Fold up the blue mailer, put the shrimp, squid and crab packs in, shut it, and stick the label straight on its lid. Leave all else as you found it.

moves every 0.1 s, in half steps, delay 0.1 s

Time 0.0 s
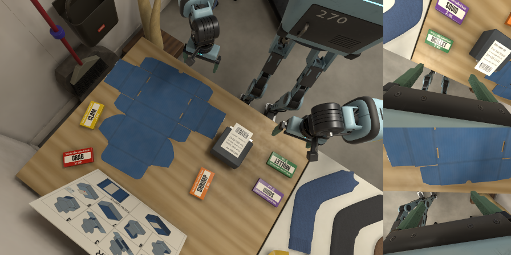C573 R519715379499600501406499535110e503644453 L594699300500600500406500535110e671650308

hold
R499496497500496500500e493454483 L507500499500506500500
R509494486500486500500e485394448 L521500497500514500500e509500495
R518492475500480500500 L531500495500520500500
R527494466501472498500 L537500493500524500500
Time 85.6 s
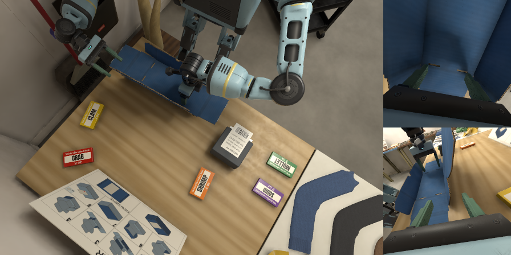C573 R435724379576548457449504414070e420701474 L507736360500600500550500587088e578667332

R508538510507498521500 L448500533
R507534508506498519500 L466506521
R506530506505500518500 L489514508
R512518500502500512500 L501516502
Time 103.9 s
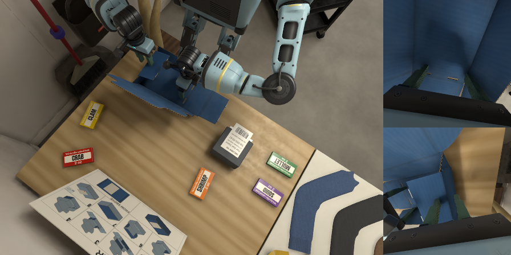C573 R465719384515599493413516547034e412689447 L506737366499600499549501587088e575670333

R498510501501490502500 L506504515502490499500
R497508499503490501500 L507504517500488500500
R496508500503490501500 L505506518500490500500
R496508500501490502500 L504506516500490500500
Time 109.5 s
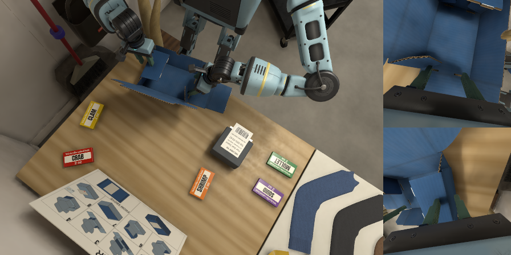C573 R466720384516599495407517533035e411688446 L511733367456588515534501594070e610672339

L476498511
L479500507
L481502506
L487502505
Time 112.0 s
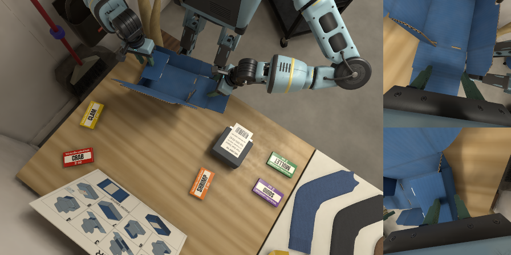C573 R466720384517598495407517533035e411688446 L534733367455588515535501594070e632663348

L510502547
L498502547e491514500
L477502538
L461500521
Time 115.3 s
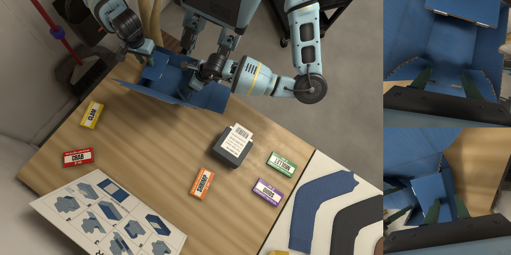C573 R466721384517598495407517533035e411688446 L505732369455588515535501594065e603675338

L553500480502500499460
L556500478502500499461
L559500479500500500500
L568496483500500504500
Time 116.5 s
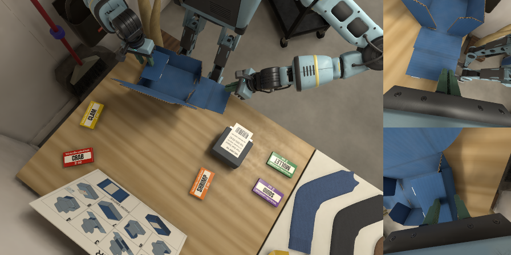C573 R466721384516598495407517533035e411688446 L549732364442579520534501594003e647650358

L543518508504502511500
L531522506504500511500
L516524505504500511500
L505534504
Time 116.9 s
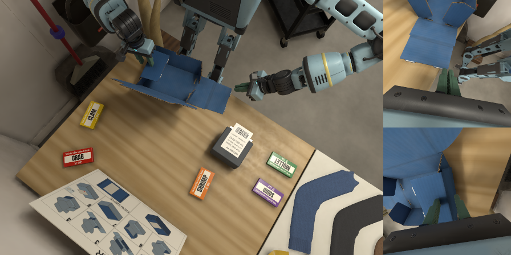C573 R466721384516598495407517533035e411688446 L559736365435572523534501594003e651646363

L496542502
L488538502
L481530506500500500500
L475520509
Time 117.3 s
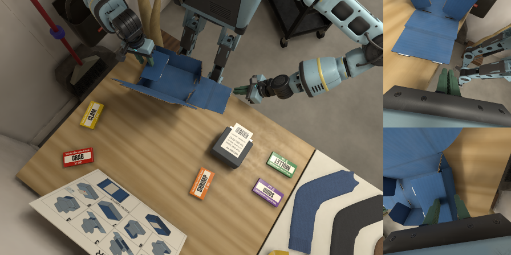C573 R466721384516598495407517533035e411688446 L558743366434571524534501594003e649651361

L475512509e481516483
L482504505
hold
hold
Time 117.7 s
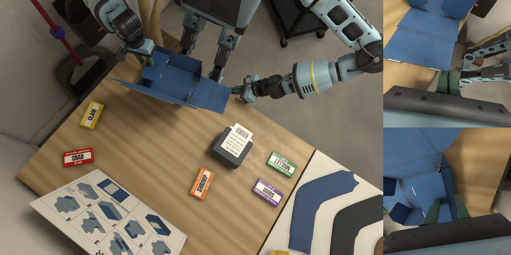C573 R465721384516599495407517533035e411688446 L553746368434571524534501594003e645655357

hold
L499484498
L496468497500502500500
L495460496
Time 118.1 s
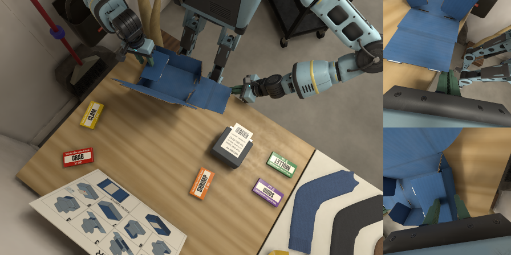C573 R466721384516599495407517533035e411688446 L553745368434571524534501594003e646654358

L493456495
L488452491
L482450487
L476450486
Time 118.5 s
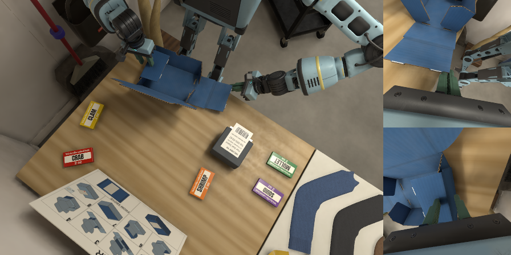C573 R465721384516599495407517533035e411688446 L552734366434571524535501594003e648648359

L467450486
L461452487
L455454488
L447456490
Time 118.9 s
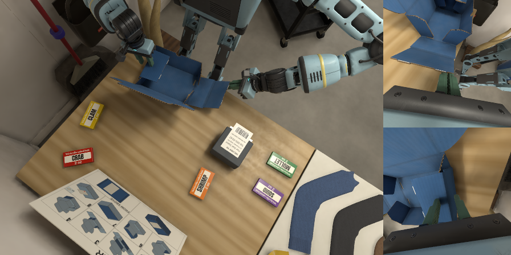C573 R465721384516599495407517533035e411688446 L546725364434571524535501594003e648647358

L441462491
L438474495
L438484500e456520460
L438492504
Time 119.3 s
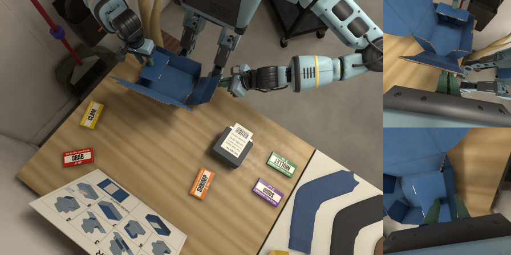C573 R465721384516599495407517533035e411688446 L534717362434571524535501594003e642651352

L438498507
L440502512
L446502514
L454504516
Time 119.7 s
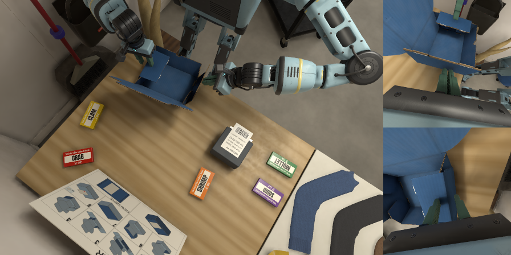C573 R465721384516599495407517533035e411687446 L521716363434571524535501594003e631656344

L460506515
L466506512
L473506508
L481504506
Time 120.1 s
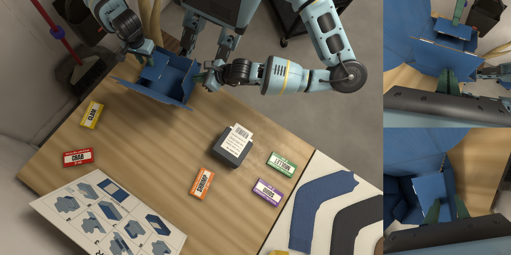C573 R465721384516599495407517533035e411687446 L512717366434571524535501594003e623662341

L487504505
hold
hold
hold
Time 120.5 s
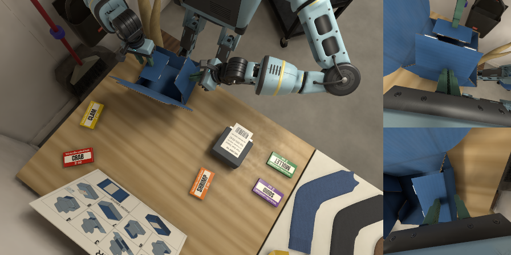C573 R465721384516599495407517533035e411687446 L509717367434571524535501594003e620664340

hold
hold
L514496492500506500500
L534492483500512500500
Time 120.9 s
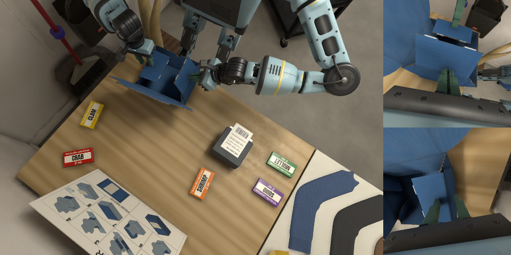C573 R465721384516599495407517533035e411688446 L510717367434571525536501593003e621663340

L551490477
L559492475
L563492474
L563494474
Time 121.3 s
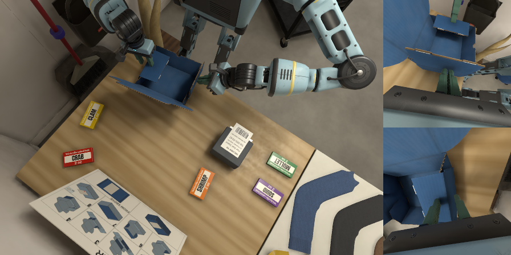C573 R465721384516599495407517533035e411687446 L519716363435571528540501592003e629657343

L561498474
L556504474
L555510475
L551514477
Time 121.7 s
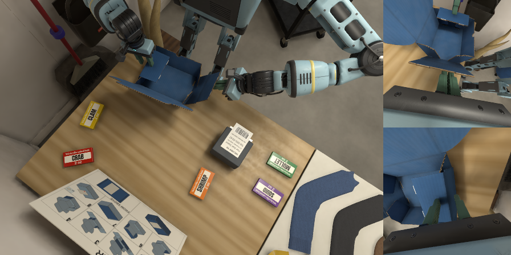C573 R465721384516599495407517533035e411688446 L534715357435571528540501592003e642649352

L547506477497500495500
L541494475496500489500
L529476477493502483500
L514460483490500478500
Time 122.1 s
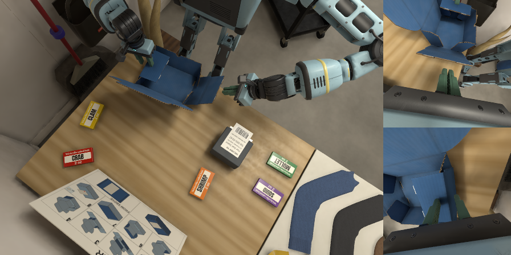C573 R465721384516599495407517533035e411688446 L544715352439575526540501592003e646645356

L493452492489500472500
L480456497489500472500e468496463
L483472498492500481500
L493490499
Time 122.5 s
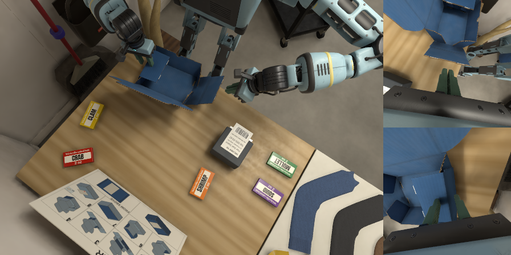C573 R465721384516599495407517533035e411688446 L543707350453586520541501591003e643644352

hold
L501502502500500500500
hold
hold
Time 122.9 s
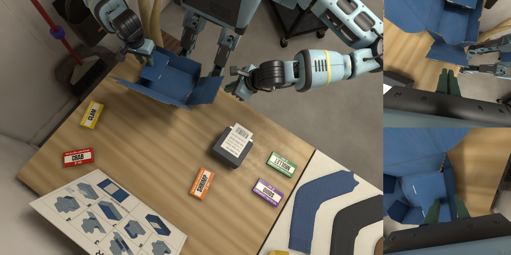C573 R465721384516599495407517533035e411688446 L542705350455587519540501591003e642644351

L480494509497500490540
L460488515493500483540
L451490518491500480540
L450496521490500478540
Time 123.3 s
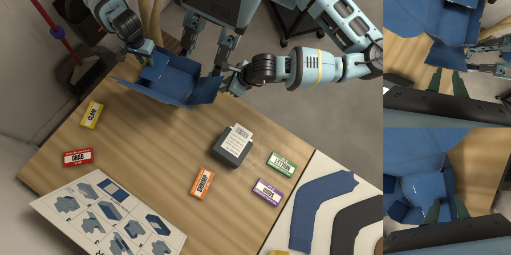C573 R465721384516599495407517533035e411688446 L535704353464592515540500591040e632646342

L451502522490500478540
L452508521491500480540
L452512521491500480540
L453516519489500481526
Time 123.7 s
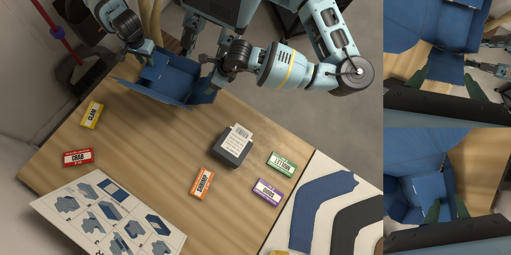C573 R465721384516599495407517533035e411688446 L525705358480597509540500591098e610650332

L457520517489500481500
L463524516491500480500e404504482
L469526515491500480500
L474528512492500481500
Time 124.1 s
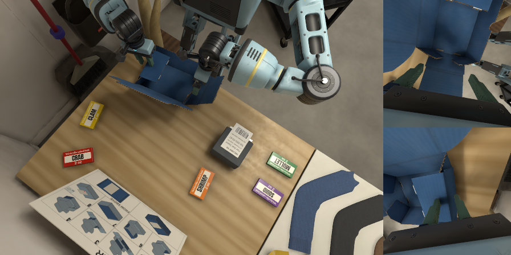C573 R465721384516599495407517533035e411688446 L517710361493600502540501591109e594651328

L481532508496500489500
L489530504
L495518503
L498506501
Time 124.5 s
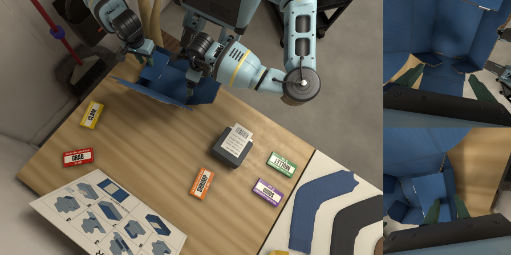C573 R465721384516599495407517533035e411688446 L514716363500600500540501591109e583654328

hold
hold
L498510501
L496518502
L496520500
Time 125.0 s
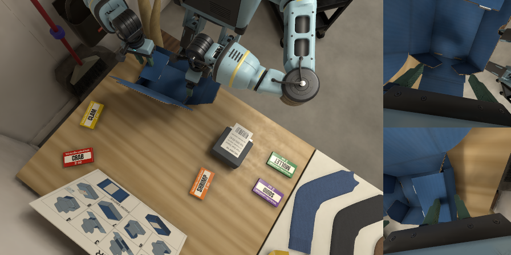C573 R465721384516599495407517533035e411688446 L513718363500600500540500591109e582656328

L496516500
L498512501
L496510502
R497504504501504502500 L495510503
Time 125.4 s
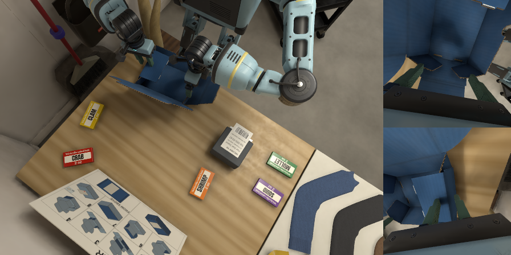C573 R465721384516599495407517533035e411688446 L513720363499600500541501591109e582657328

R495498503503508501500 L491510505
R495494503503508501500 L489510506
R496492502501508502500 L489510506
R494496501 L491512505
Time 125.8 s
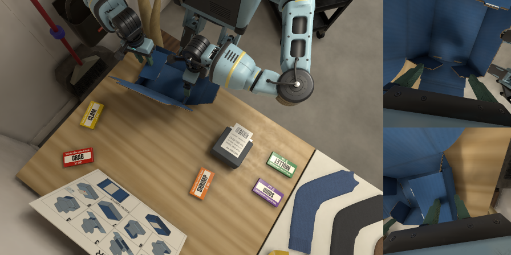C573 R465719384515599494409516539034e411688446 L510720364500600500541500591109e579657328

R492498502 L495512503
R492500502
R494502501
hold
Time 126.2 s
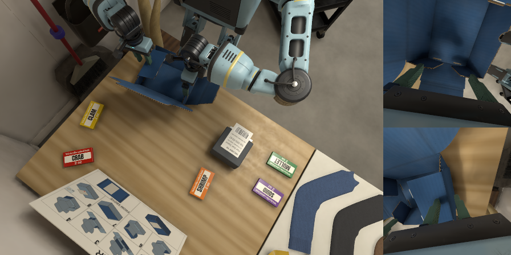C573 R463719385515599494409516539034e410687447 L510720364499600500541500591109e579657328

hold
hold
L503516501500500500460
L503520501500500500460
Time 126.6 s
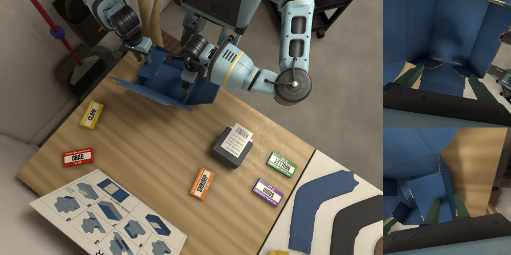C573 R463719385515599494409516539034e410687447 L510720364499600500541500591109e579657328

L503524501499500498460
L504524498499500498468
L504522498
hold
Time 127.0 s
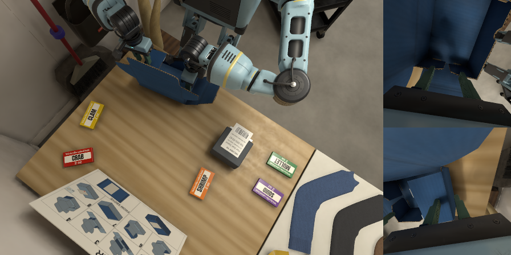C573 R463719385515599494409516539034e410687447 L510721364500600499541501591054e579658329

hold
hold
L504516498
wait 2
R503504496502500504500
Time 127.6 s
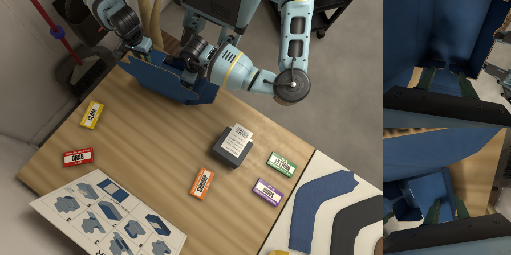C573 R463719385515599494409516539034e410687447 L510721364499600499541501591054e579658329

R506506494504500507500e498492480
R506508494505500509500
R504512495504500511500e501488472
R505514497505500513500
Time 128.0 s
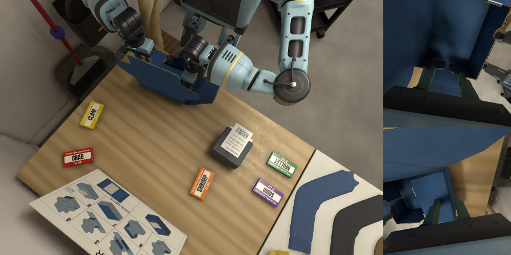C573 R464720384510599497409510540034e410685442 L510721364499600499541501591054e579658329

R505516497506500511500e503488476
R503516496506500511500
R499514498506500511500e501488481
hold
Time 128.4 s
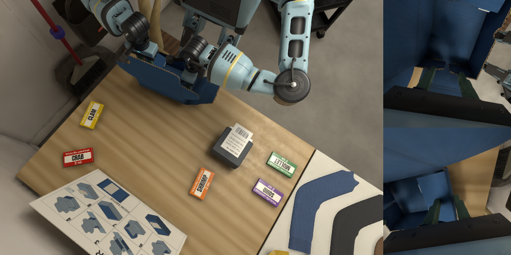C573 R465722384502600500408502540034e411684439 L510721364499600499541501591054e579658329

R497506499
hold
hold
hold
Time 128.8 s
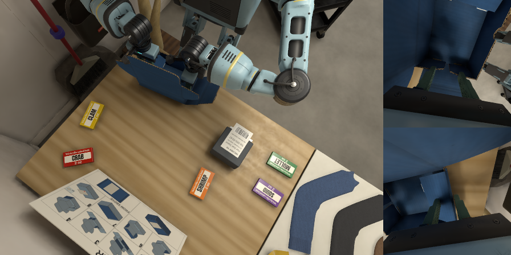C573 R465723384500600501408499539034e411683437 L510721364499600499541501591054e579658329

R497512499
R497524499
R497528499
R497528499
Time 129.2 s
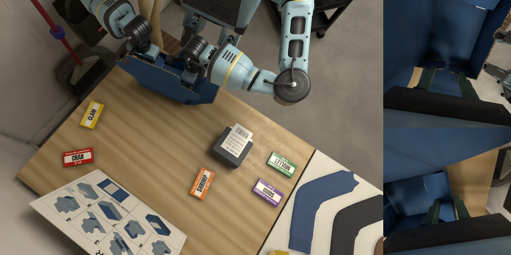C573 R465726384500600501408499539034e411683438 L510721364499600499541501591054e579658329

R497526499
R500524500
R500516500
R499512498
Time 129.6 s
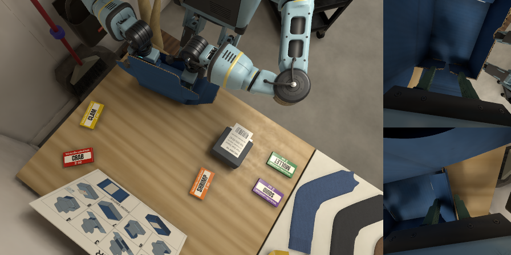C573 R465731384500600502408499540034e412685439 L510721364499600499541501591054e579658329

hold
hold
hold
R494502501500500500497
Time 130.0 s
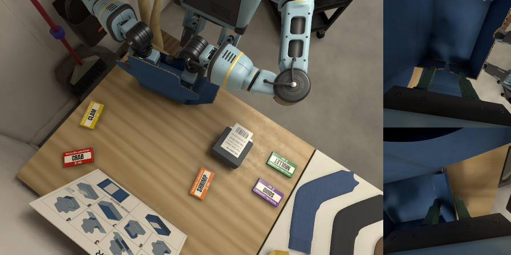C573 R465732384500600502408499540034e412686439 L510721364499600499541501591054e579658329

R489504504
R489506504501500502497
hold
R494504501501500502497
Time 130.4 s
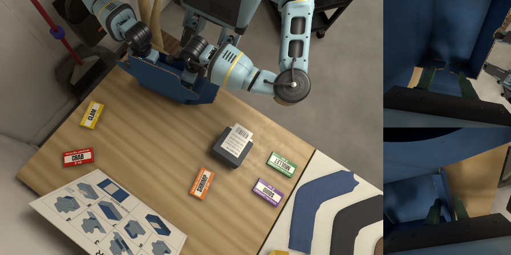C573 R464733385500600501408499539031e411685441 L510721364499600499541501591054e579658329

hold
R494504501501500502497
hold
R494504501501500502497
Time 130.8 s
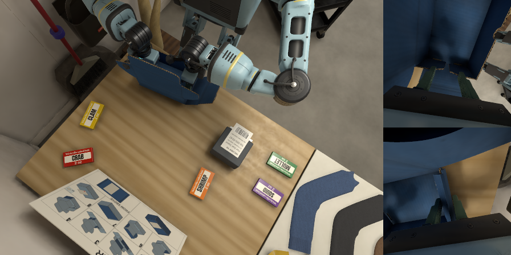C573 R464733385500600501408500539027e411686441 L510721364499600499541501591054e579658329

hold
R492502502501500502497
hold
R492502502502500504497
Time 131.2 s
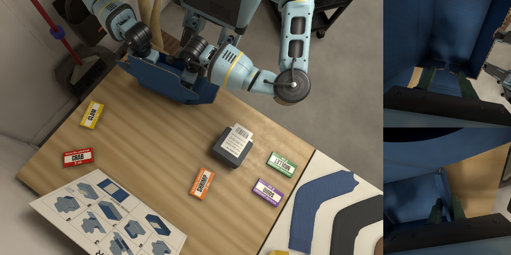C573 R464733385500600501408500539023e411686441 L510721364499600499541501591054e579658329

hold
hold
hold
R492500502501500502497
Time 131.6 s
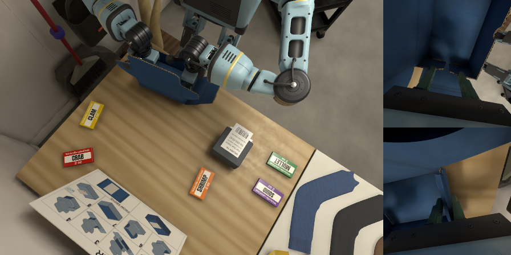C573 R464733385500600501408499539021e411686441 L510721364499600499541501591054e579658329

hold
R494500501
hold
hold
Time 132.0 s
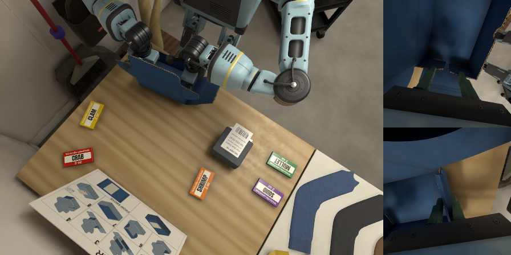C573 R464733385500600501408499539020e411686441 L510721364499600499541501591054e579658329

hold
hold
hold
R494502501501500502493
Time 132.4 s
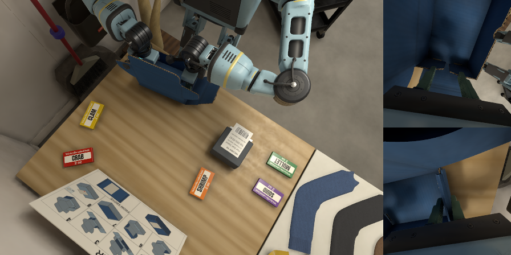C573 R464733385500600501408499539020e411686441 L510721364499600499541501591054e579658329

hold
R494504501501500502493
hold
R494504501
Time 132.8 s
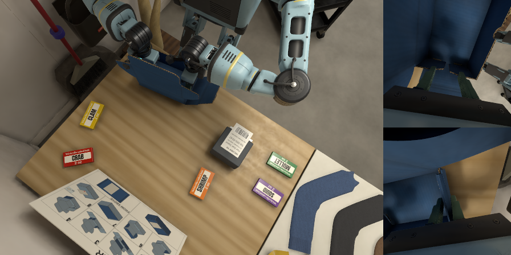C573 R464733385499600501408499540018e411686441 L510721364499600499541501591054e579658329

R494504501502500499493
hold
hold
R497504499501500502494
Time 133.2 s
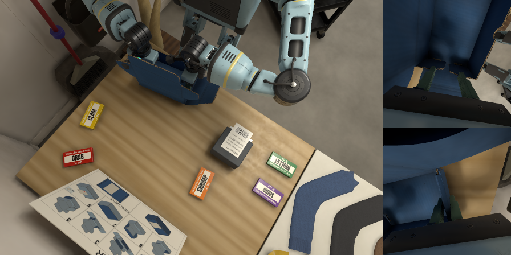C573 R463734385500600501408500540015e411686442 L510722364499600499541501591054e579658329

hold
R497502499
hold
R499502498501498502495
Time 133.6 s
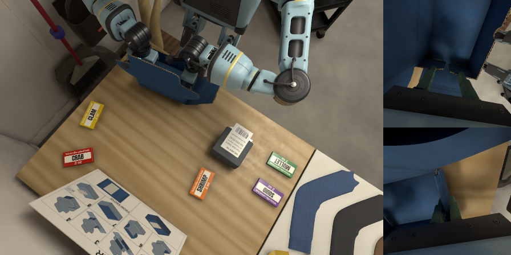C573 R463734385499600501408499540012e411686442 L510722364499600499541501591054e579658329

hold
hold
R499502498500500500500
R501502497500500500496
